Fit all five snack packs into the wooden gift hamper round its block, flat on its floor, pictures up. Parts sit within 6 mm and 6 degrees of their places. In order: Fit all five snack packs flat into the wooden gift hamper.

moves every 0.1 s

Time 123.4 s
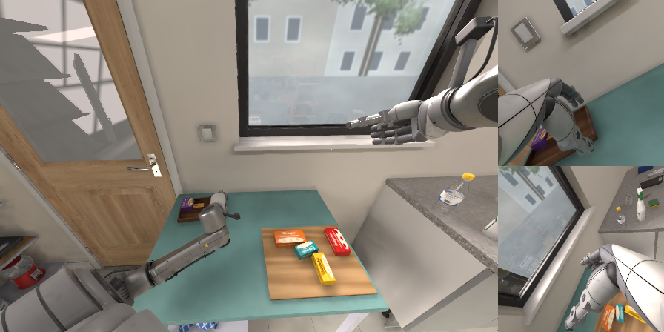C531 R575534347447544573585534541104t509490633i525612635m507613635r489613631e641546259 L476650396505591542513541410077t511495634i526402636m507402636r489456571e410636297

L552499479497502501500e538515511
L552499479495501501500e541513514
L550499479493501501500e543511514
L549499479492502501500e545508514
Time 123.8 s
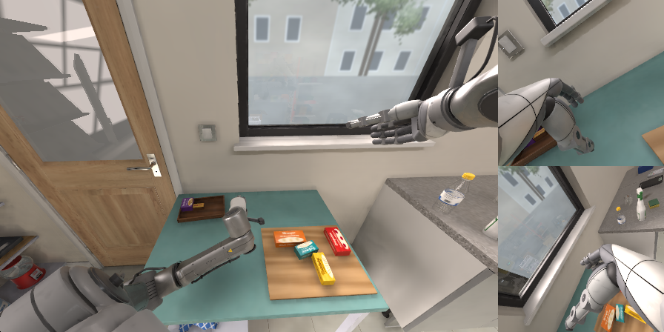C531 R575534347447544573585534541104t509490633i525612635m507613635r489613631e641546258 L500650386504594535511534407077t511495634i526402636m507402636r489456571e427642302

L550499478491502502500e548506514
L550499479489501502500e551504514
L550499481488501502500e554501514
L551500481487502502500e555498513
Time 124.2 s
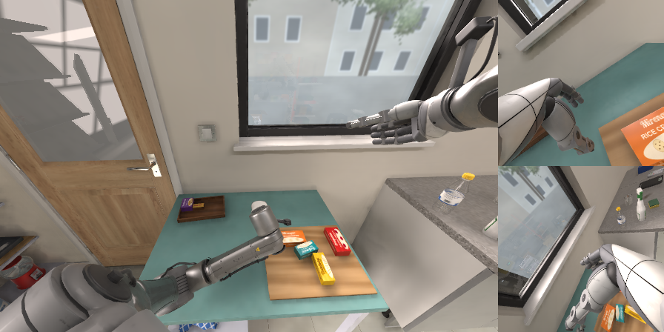C531 R575534347447544573585534541104t509490633i525612635m507613635r489613631e641546258 L522651377502598519508519402077t511495634i526402636m507402636r489456571e448644307

L550499482487501502500e554495511
L548499482488501501500e552493507
L545500482490501501500e547493504
L537504485493501501500
